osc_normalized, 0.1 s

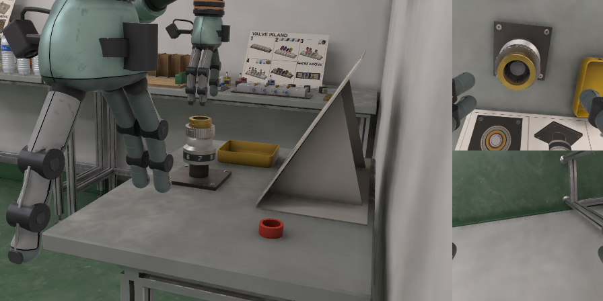R 545 -237 1033, 0 0 -100, 0 100 0, 126, tips 0 -75 146, 12 74 147, -12 74 147. L 359 342 1028, 0 0 -100, -15 99 0, 94, tips 0 57 146, 12 -55 147, -12 -55 147. Base. Camera 761 -515 1170, -37 89 -27, 92 39 4

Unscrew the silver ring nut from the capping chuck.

[0.000, 0.000, 0.000, 0.000, 0.000, 0.000, -1.00, 0.000, 0.000, 0.000, 0.000, 0.000, 0.000, 0.000, 0.000, 0.000, 0.000, 0.001, -0.008, 0.000, 0.000, -0.097, -0.50, 0.000, 0.000, 0.000, 0.000, 0.000, 0.000, 0.000, 0.000, 0.000, 0.000, 0.000, 0.000]
